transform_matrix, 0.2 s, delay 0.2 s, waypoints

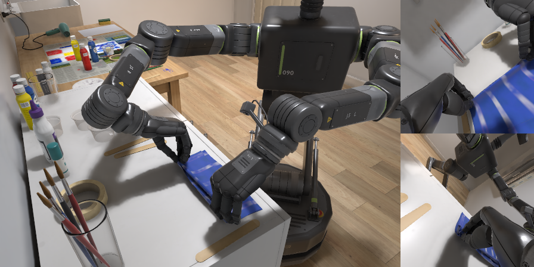R 542 -297 33, 2 27 -96, -71 68 17, 0, tips 14 39 125, 19 52 126, 4 49 126, -13 47 121, -28 49 110. L 681 -156 34, 11 -13 -99, -69 70 -17, 0, tips 15 -39 125, 22 -51 126, 4 -50 125, -12 -47 122, -28 -49 109. Camera 1052 -94 482, -79 -22 -58, -25 97 -4
right matrix: -0.703 -0.711 0.023 0.542 -0.681 0.681 0.270 -0.297 -0.208 0.174 -0.963 0.033; gripper: 0.000; thumb: 0.014 0.039 0.125; index: 0.019 0.052 0.126; middle: 0.004 0.049 0.126; ring: -0.013 0.047 0.121; little: -0.028 0.049 0.110
left matrix: -0.712 -0.693 0.113 0.681 -0.702 0.701 -0.125 -0.156 0.008 -0.168 -0.986 0.034; gripper: 0.000; thumb: 0.015 -0.039 0.125; index: 0.022 -0.051 0.126; middle: 0.004 -0.050 0.125; ring: -0.012 -0.047 0.122; little: -0.028 -0.049 0.109

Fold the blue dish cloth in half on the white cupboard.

right matrix: -0.697 -0.716 0.027 0.556 -0.688 0.679 0.256 -0.311 -0.202 0.160 -0.966 0.026; thumb: 0.019 0.073 0.108; index: 0.019 0.034 0.117; middle: 0.005 0.038 0.120; ring: -0.012 0.047 0.121
left matrix: -0.710 -0.694 0.120 0.695 -0.704 0.699 -0.127 -0.170 0.004 -0.175 -0.985 0.027; thumb: 0.019 -0.073 0.107; index: 0.019 -0.030 0.115; middle: 0.005 -0.042 0.121; ring: -0.012 -0.048 0.122
